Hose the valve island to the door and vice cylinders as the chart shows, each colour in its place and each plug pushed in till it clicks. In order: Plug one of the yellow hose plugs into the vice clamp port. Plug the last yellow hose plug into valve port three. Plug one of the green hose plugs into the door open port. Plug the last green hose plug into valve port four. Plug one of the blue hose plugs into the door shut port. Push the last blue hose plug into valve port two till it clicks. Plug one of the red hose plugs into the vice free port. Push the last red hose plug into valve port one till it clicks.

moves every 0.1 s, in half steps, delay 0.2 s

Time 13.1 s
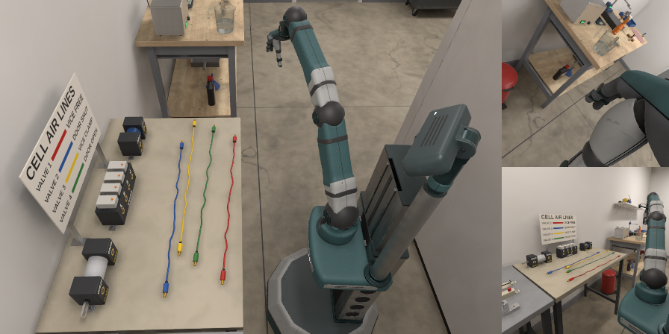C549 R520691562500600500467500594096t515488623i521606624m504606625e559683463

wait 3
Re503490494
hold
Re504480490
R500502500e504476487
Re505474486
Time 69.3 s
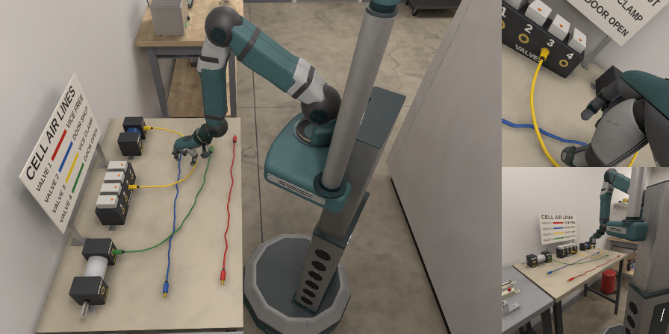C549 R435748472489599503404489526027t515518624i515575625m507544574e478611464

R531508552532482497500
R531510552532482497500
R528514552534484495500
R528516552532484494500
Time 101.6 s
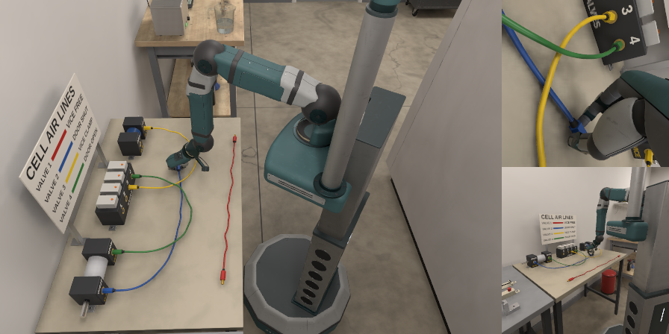C549 R423773484492591540402501479003t515536624i516562625m507544568e467636469

R493428469511476488500
R491442462515470486500t501513496i501487496m500500497
R489462461515468486500t502515495i502485495m500501498
R488476460513468485500t502514496i502487496
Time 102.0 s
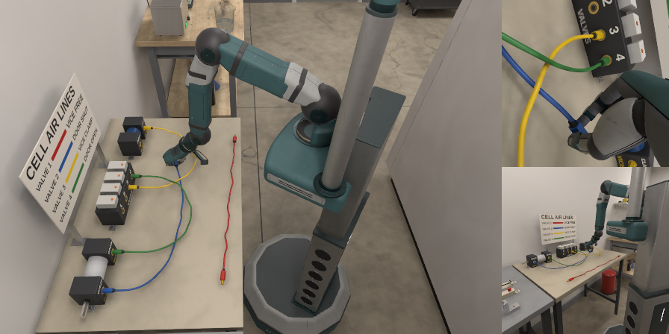C549 R422761480492590543405507469003t515536624i516562625m507544565e471624465

R488484460513468485500t502511497i502489497
R489488458514468488500
R492492458514468488500t501511496
R492496458514466488500
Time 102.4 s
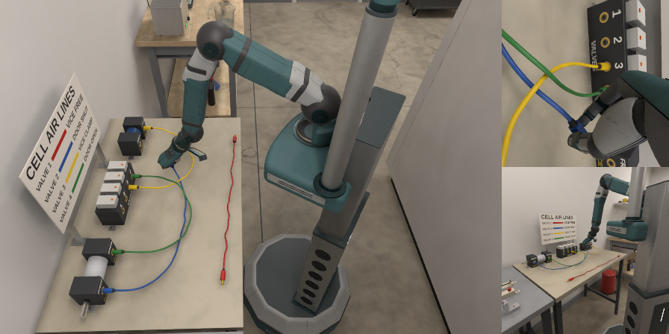C549 R420755472490585551417521449003t515536624i516562625m507545563e473618459

R489498458514466488500
R489500458514466488500
R491502459511468488500
R491504459511468488500
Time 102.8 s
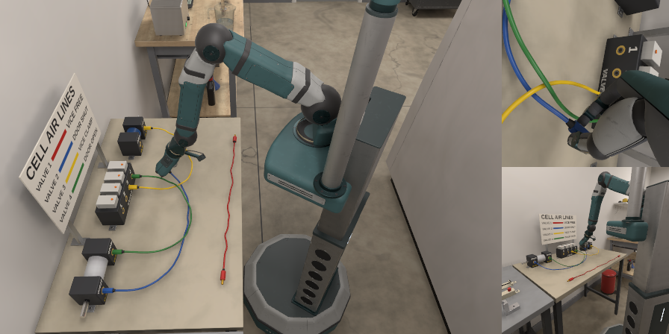C549 R417753464483581557434534433003t515536624i516563626m507545563e472617453

R491504459512466489500
R489504458512466489500
R489504458512466489500t502512496i502487495
R488506460511466491500
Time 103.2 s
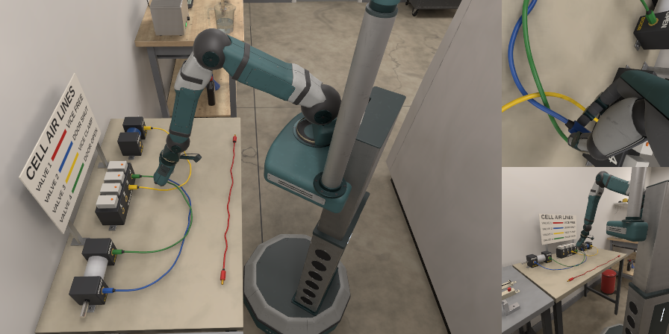C549 R415754456475577559456545423003t515536624i516563626m507545563e472618447

R487508461511466491500t502515495i502484494
R482508460511466491500t502518494i502483494
R478514459509466490500t502520493i503480493
R463530467508472491500t503523491i504478492
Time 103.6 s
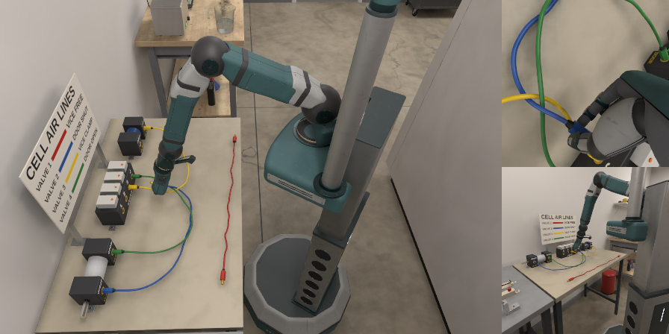C549 R412755447465573558480555419003t515536624i516562625m507545563e470620442

R446542473505480494500t503525490i504476490
R438538485503490497500
R442524493i504476490
R460510496
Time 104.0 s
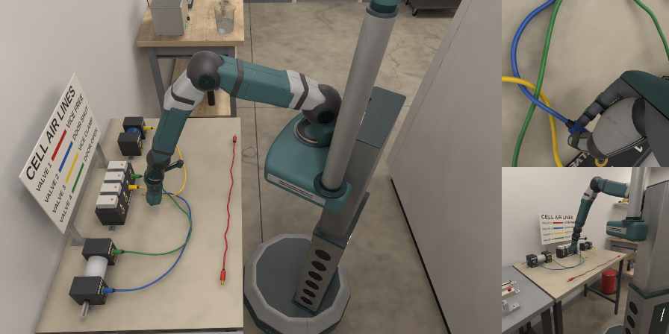C549 R404761440458572555501561421002t515536624i516562625m507545563e467629438

R480502498
R490500499t503521491i504478491
R493500499t502514495i502486495
R496500499t501510497i501489497
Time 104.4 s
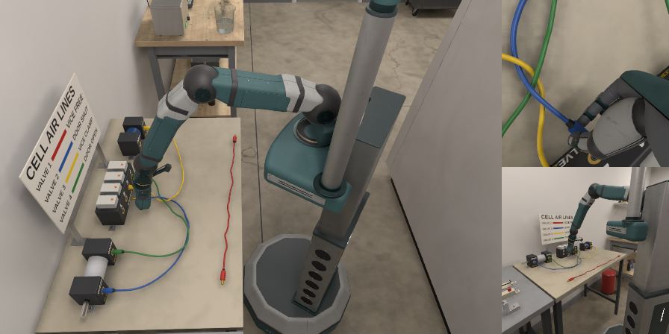C549 R395765439458572555502562421002t515536624i516562625m507545563e464636437

R497500500
hold
Rt501512496
hold
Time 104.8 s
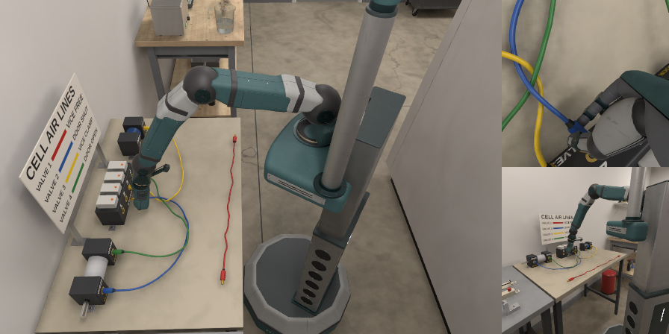C549 R394765439458572555502562421003t516535624i516562625m507545563e464637437

hold
hold
hold
R499498499
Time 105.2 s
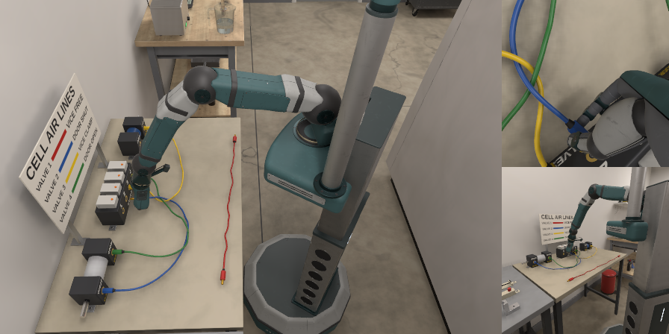C549 R394765439458572555502562421003t516536624i516562626m507545563e464637437

R496498499497506492500
R491498498496514483500
R490498499497518479500i501487496
R490498499497518479500
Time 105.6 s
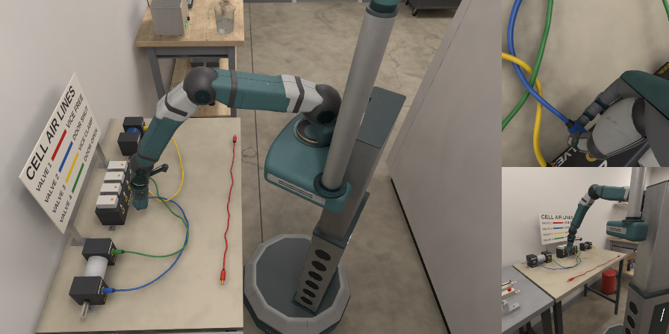C549 R393764439462574556502561421003t516536624i516562626m507545563e464638437

R490498499499518477500t502515495i502485495
R490498499499518477500t502518493i503482493
R493498499499514483500t503520492i504480492
R494498500500510492500t503523491i504478491
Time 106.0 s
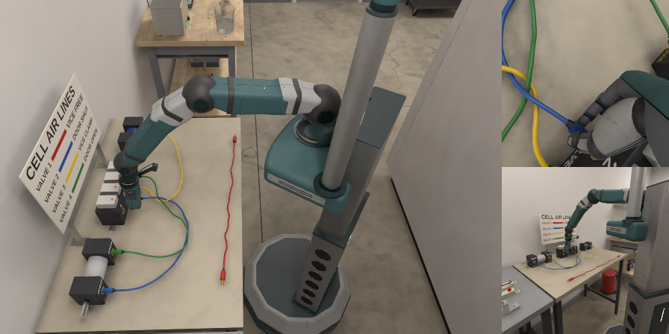C549 R392764439483579559501560420003t516536624i515562625m507545563e463645437

R497500500498506496500t502521492i503480492
R500500500t501513496i501487496
R500500500500500500500t501511497i501489497
hold
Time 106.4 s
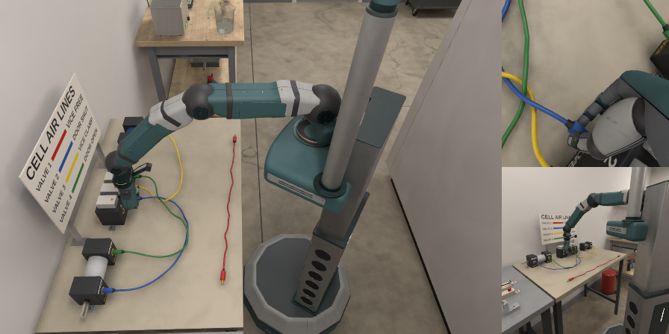C549 R392764438492580560500560420003t516536624i515561625m507545563e462651437

R499500499500500497500
R493502499501506487500i502489496
R487502499502512480500
R489502501501510484500t501514495i502486495
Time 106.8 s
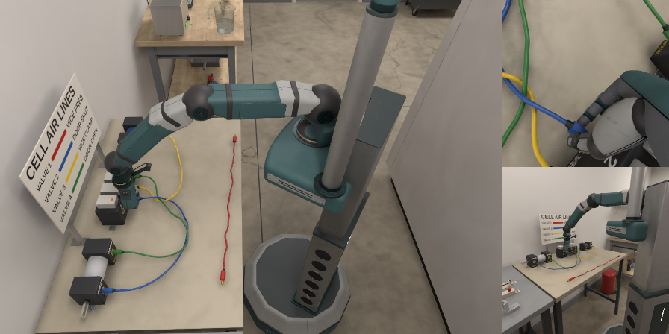C549 R391764438494580560501560420003t516535625i515562625m507545563e462651437

R494500500t502517494i503484495
R494498500t501515494i502486495
R494500500t501512496i502489496
hold
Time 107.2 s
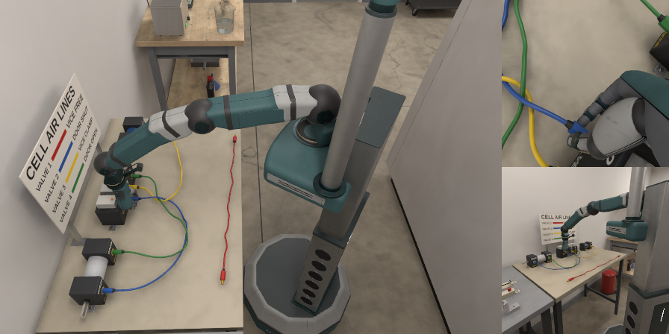C549 R390764438505579561502561420003t516536624i516562625m507545563e462664437

hold
R499498499t501514496i502487496
Rt501517494i502484495
Rt502520493i503482494
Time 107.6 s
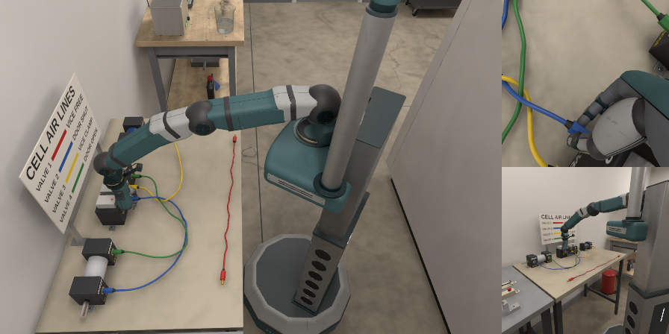C549 R389765438505579561502561420003t516535624i516562625m507545563e462666438

R496500499t502526489i504475490
R490498499500504497500t505538480i507464480m500500501
R489498501500508494500t505543475i508460475
R489496501500506497500i508460475e513582504
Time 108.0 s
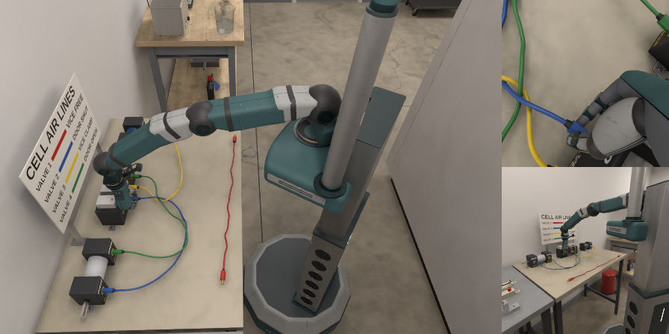C549 R389764438505579561502561420003t517536624i516561625m507545563e462666437

R490496502500504500500m500500499e511560502
Rt504542475
Ri508459474
hold
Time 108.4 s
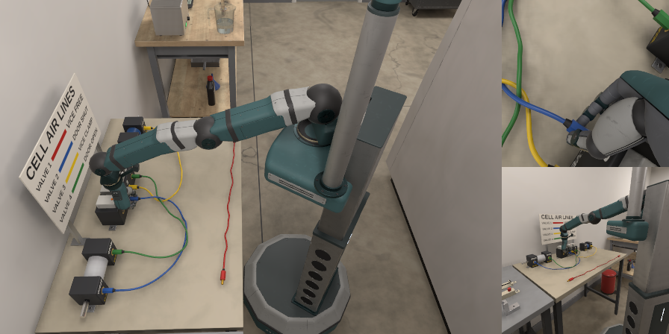C549 R389764438510579561500561421002t518537624i516561625m507545563e464680438

hold
R494496500e487466499
R500496500
R501496501
R503500503
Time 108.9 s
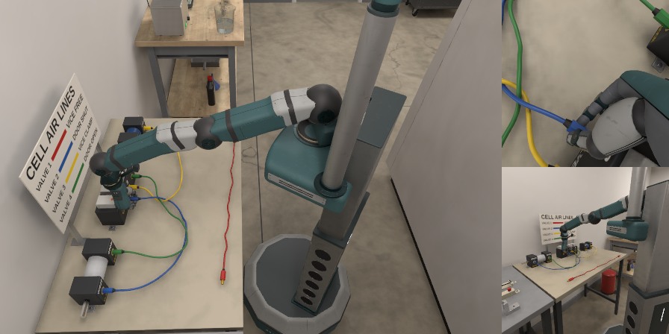C549 R389764438510579561500561421001t518537624i516561625m507545562e464678438

hold
R501500501t503537480i507463479
Rt502530486i505469485m500501498
Rt501523490i504476489
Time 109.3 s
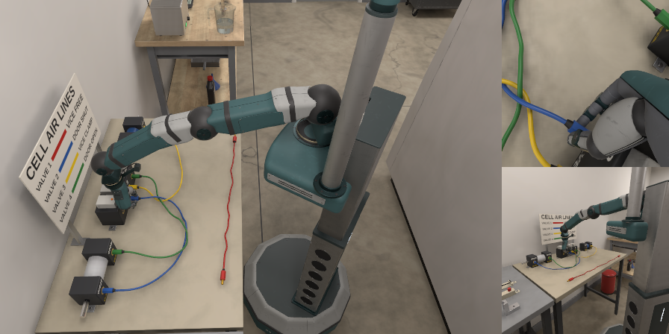C549 R389764439509579561500561421001t516537624i516561625m507545562e462671438

Rt501520492i503479491m500500499
Rm500499501
R499500499499498499500
R497502500
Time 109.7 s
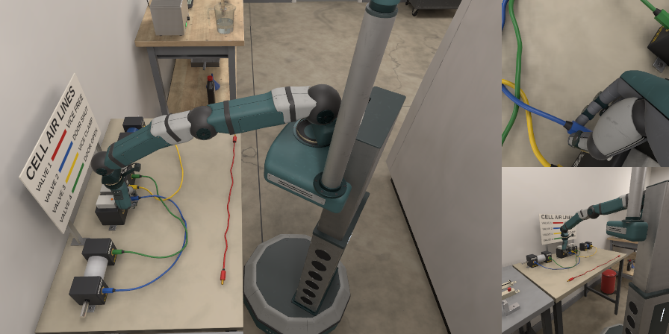C549 R389764439509579561500561421003t515536624i518561625m507546561e462670438

R494502500
R494500500499498501500t504522492i504480492
R493500499499498504500t503524490i504478491
R493500499499498504500t503529487i504474488
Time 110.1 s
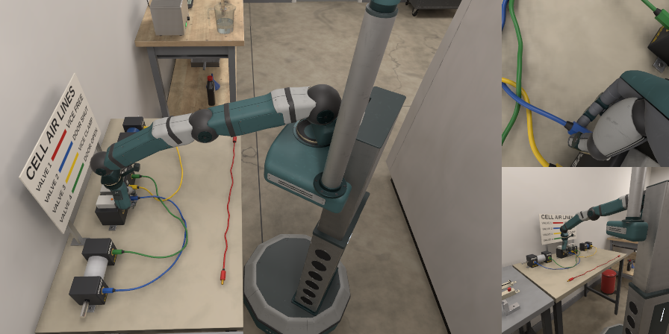C549 R389765439509579561501561421003t515535624i516561625m507545562e463674438

R494500500499498504500t503533484i505470485m499500501
Rt504537481i506466482
Rt504540478i506463478
R494498500t505543475i509460475
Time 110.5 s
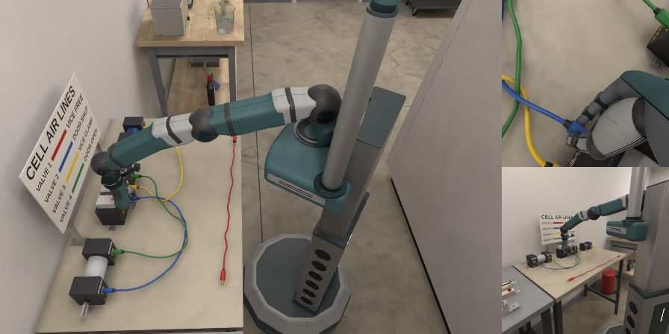C549 R388765439506579561500561420002t517536624i517561625m507545562e462672438

hold
hold
hold
hold
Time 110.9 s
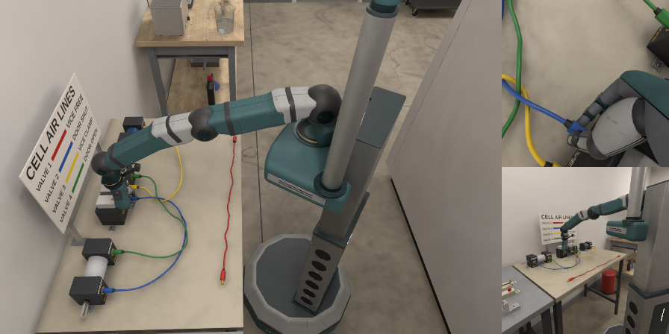C549 R388765439506579561500561420002t517536624i516561625m506545563e462672438

R496498499500498503500t504540477i508461477
R497496497499494507500t503534483i507467483
R499496499498490514500t501528487i505473487
R500496500498486520500t501525490i504476490
R501496499499482526500t500522491i504478491
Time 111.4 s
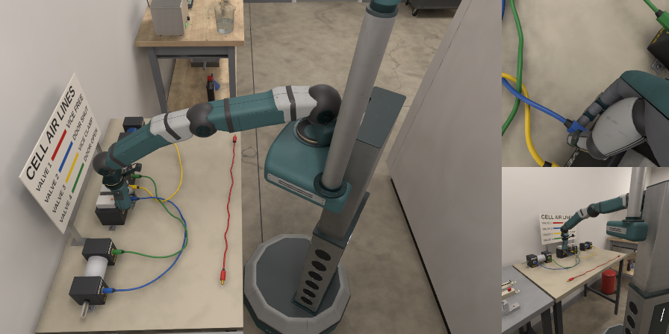C549 R388765439502580560501560420002t517536624i516561625m506545563e462668438

R503498500499478528500t500520492i503480492
R504498498501478528500t499519493i501482493
R504498498501480528500t499518494i502483494
R504498498501480528500
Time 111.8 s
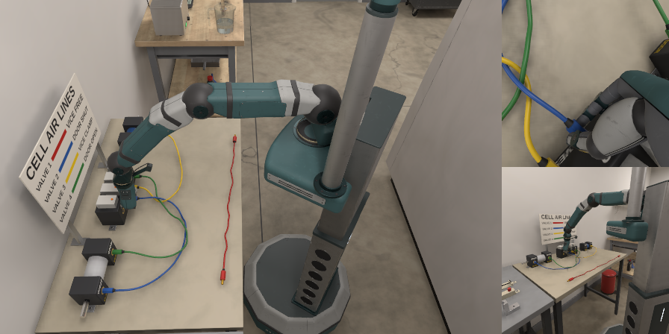C549 R388765439479578558501560420003t517536624i517561625m506545563e462650438

R503498500503480527500t499517494i502484494
R501498499502486515500
hold
Ri501485494
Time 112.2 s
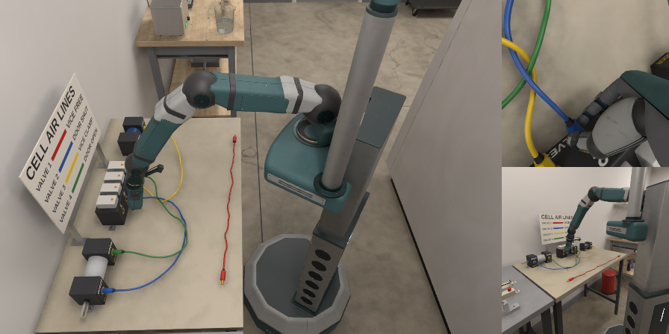C549 R389765439457572555501561421003t516535625i517561625m506545563e463641437

hold
Rt500521492i503481493
R494496497498506493500t502534483i506469484m500500501
R493494496496512486500t504543475i508460476
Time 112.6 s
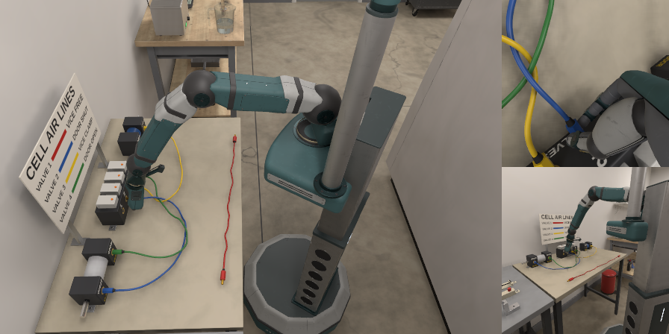C549 R389765439456571555501562421003t516536625i516561625m506545563e463640437

R491494498497510489500t505543474i508460475
R492496500t504542475
R489498501m500500499
R487498502
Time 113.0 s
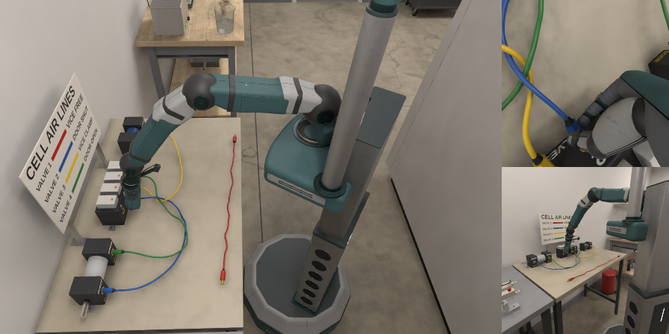C549 R388764438465575556501560420001t517537624i516560625m506545563e463642437

R483496501
R482496502
R479494503
R473494503
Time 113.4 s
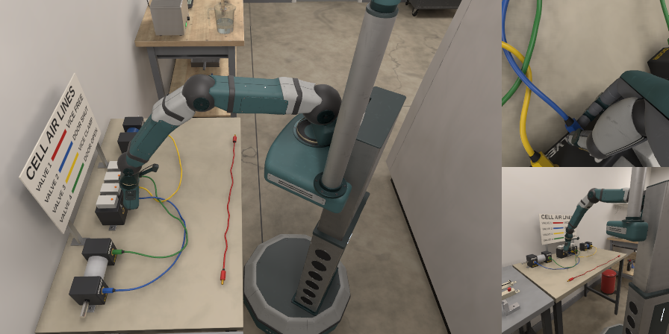C549 R387764438466575557501561420000t517537624i516560625m506545563e463643437

R469496504
R472498507t504538477i508464478
R486508512500502500500t504525484i507469482
R489508515t503521488i506473485m500500501
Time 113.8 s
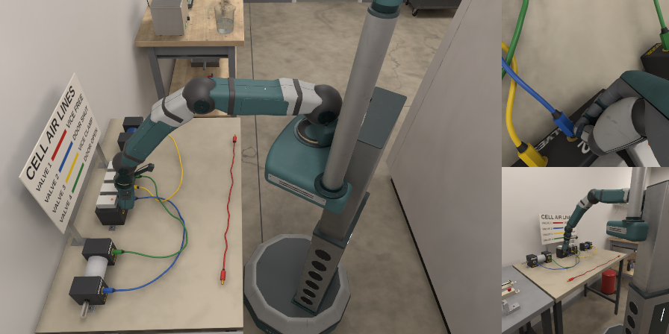C549 R383762437465575557501561420000t517548620i516556623m506545562e463645437

R502512513t502517491i505477488
R513514509499500501500t501512494i504481491m501500502
R519516509t501508497i503485494m500500503
R517514508t502504499i502490497m500499503
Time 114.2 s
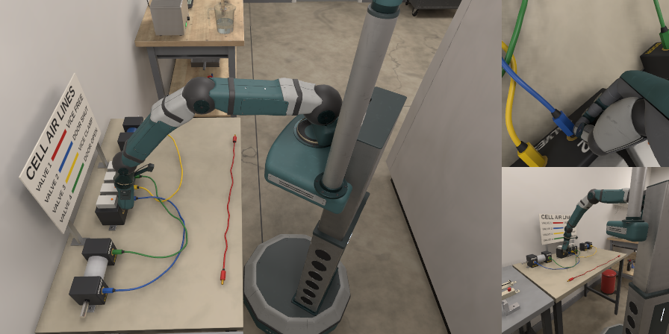C549 R383762437464574556500560420000t516549620i516557624m506545563e463645437

R512512508500500497500t502499501i501495499m500499503
R506512508t502496502i500499500m500499503
Rt502497501m500500504
Ri500499500
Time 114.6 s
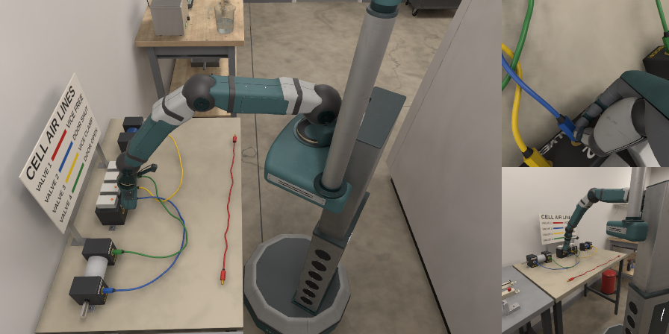C549 R385763437464574556500560420000t514545622i516557624m506544566e463643437

R503508506500502497500t502499500
R500500503500506492500t501500500i500499500m500500499
R496494499498512487500t500499500i500501500m500500498
R496496499t500497500i500503500
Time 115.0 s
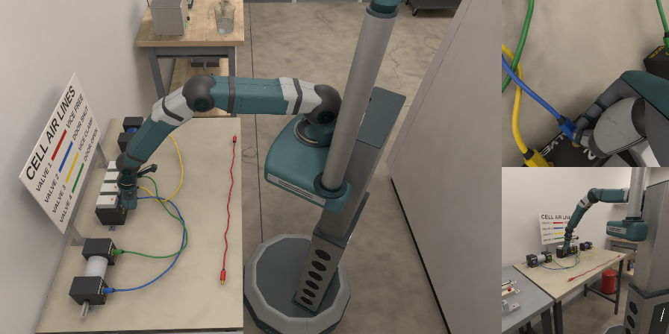C549 R386763437466575557500560420000t514543622i516557624m506544570e463643437

R497498500500504497500t500495500i500505500
Rt500489502i499510501m500500502
Rt501489502i499507501
Rt501491502i499503501
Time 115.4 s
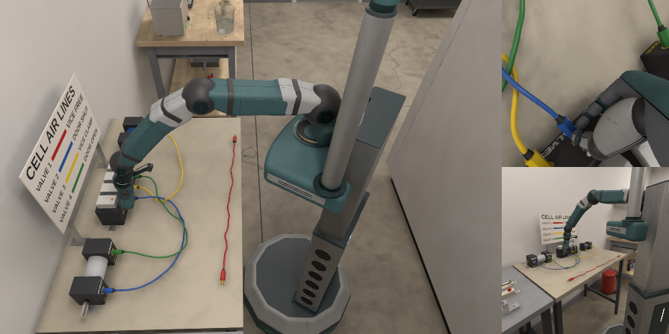C549 R385762437473577558499560420000t514540622i516560624m506544568e462646437

Rt501495501m500500502
R503500500500498500500t501497500m500500502
R509504502502494504500i499500500m500500502
R517508505500490508500i500501500m500500502
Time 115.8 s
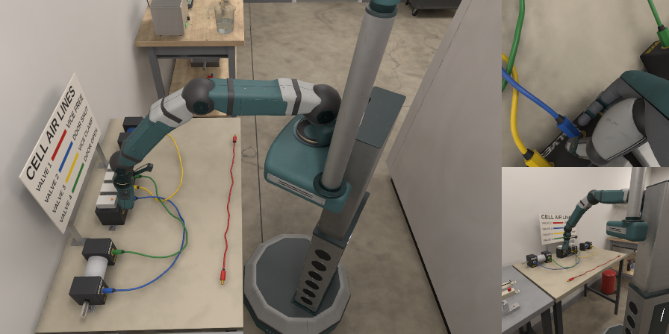C549 R385762437473577557499560420010t515529624i515565625m506544570e462646437

R524510506502488513500m500500502
R524510506502486513500m500500502
R524510506503488511500
R520508505502490510500i500499500
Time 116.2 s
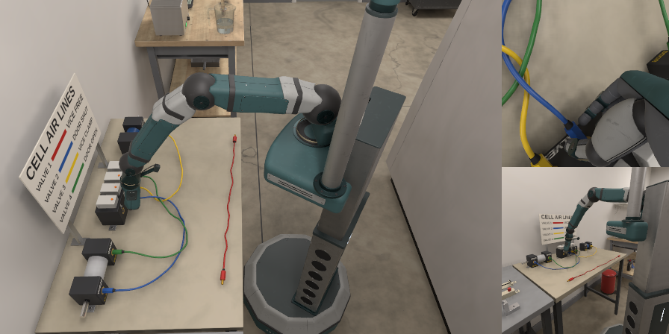C549 R389764438463574556501561421012t515528624i515566626m507543573e463642437

R513506504502494507500
hold
hold
hold
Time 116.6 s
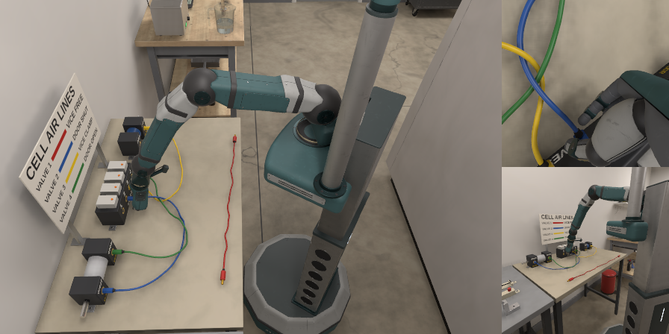C549 R392765439455571555502562422011t515528624i515566626m507543574e464638437

Rt500503501i500495500
hold
Rt500504500i501494500
Rt500505500i501494500
Rt500505500i501494500
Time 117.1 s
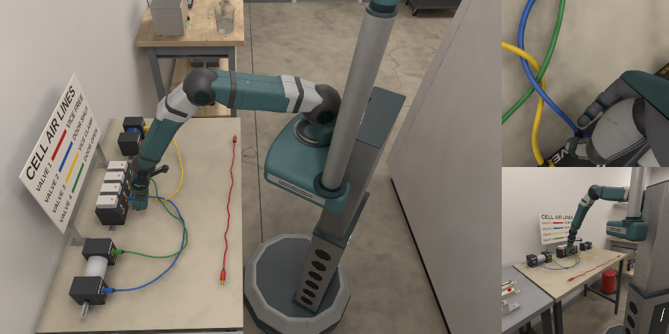C549 R392765439455571555502562422008t515530625i515562626m507543574e464638437

Rt499505500i500494500
Rt500503499i500496499
Rt500507497i501492496m500500498
Rt501509497i502491496m500500497
